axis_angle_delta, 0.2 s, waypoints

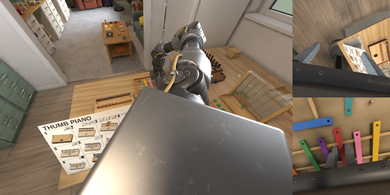R 275 -717 806, 0 0 -100, 77 64 0, 19. L 624 108 1249, 0 0 -100, 0 -100 0, 110. Head -66 52. Camera 81 -69 1470, 25 -56 -79, -91 -41 0

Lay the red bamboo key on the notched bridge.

right position: 0.0 0.0 0.0; rotation: 0.59 -0.12 -0.79 0.3; gripper: 0.0
left position: 0.0 0.0 0.0
head: 0.1 0.0
